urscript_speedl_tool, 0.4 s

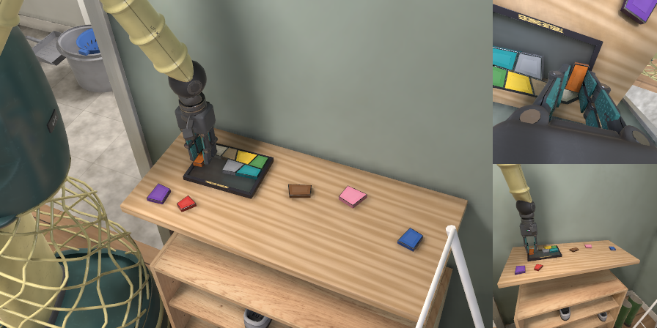R -214 1033 1088, 0 100 0, -90 0 43, 28. Base. Camera 1076, -7 71 70, 100 10 0

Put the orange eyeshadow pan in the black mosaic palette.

speedl(in_tool([0.000, 0.000, 0.005, 0.00, 0.00, 0.00]), a=5)
rq_move(198)
set_base([0.000, 0.000, 0.000])
